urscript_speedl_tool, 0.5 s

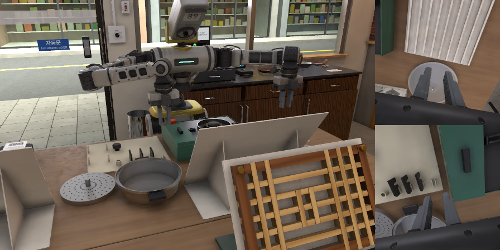R -91 412 1100, 1 100 -1, 95 0 31, 20. L 410 390 1236, 0 100 1, 95 0 30, 24. Base. Camera 564, 0 36 93, 100 1 0

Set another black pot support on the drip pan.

speedl(in_tool([-0.002, -0.100, 0.074, 0.00, 0.00, 0.00]), a=5) # right
rq_move(208) # right
speedl(in_tool([0.000, 0.000, 0.000, 0.00, 0.00, 0.00]), a=5) # left
rq_move(200) # left
set_base([0.000, 0.000, 0.000])
